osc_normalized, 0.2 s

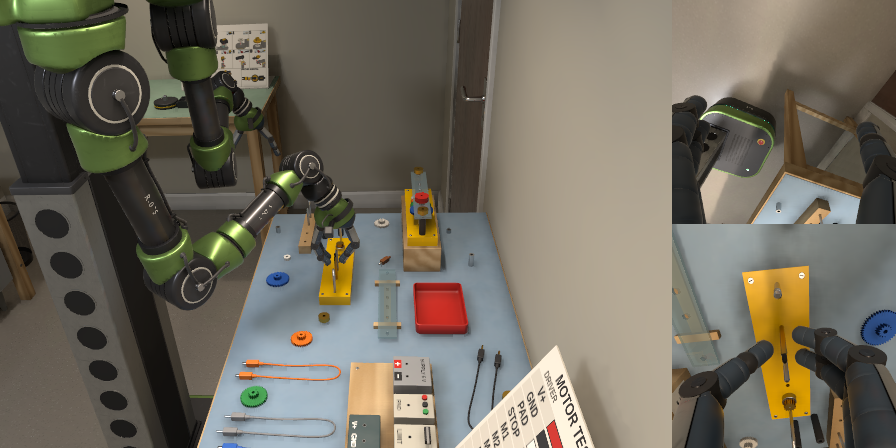R 373 113 92, -5 2 -100, -100 0 5, 17, tips 0 -18 146, 12 16 146, -12 17 147. L 80 642 115, -1 -1 -100, 94 33 -1, 126, tips 0 75 145, 12 -74 147, -12 -74 147. Base. Camera 499 -1005 851, -9 85 -51, 100 7 -5

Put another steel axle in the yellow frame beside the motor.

[0.000, 0.000, 0.000, 0.000, 0.000, 0.000, 0.69, 0.000, 0.000, 0.000, 0.000, 0.000, 0.000, 0.000, 0.000, 0.000, 0.000, 0.000, 0.000, 0.000, 0.000, 0.000, -1.00, 0.000, 0.000, 0.000, 0.000, 0.000, 0.000, 0.000, 0.000, 0.000, 0.000, 0.000, 0.000]
